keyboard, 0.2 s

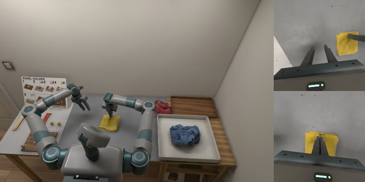R -219 1308 1004, -4 99 10, 97 6 -25, 2. L -439 1257 1032, 26 97 -1, 95 -26 -18, 44. Base. Camera 1349, 1 70 71, 100 -2 0

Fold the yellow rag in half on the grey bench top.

R> d8 r8 s11 i3 j2 x2
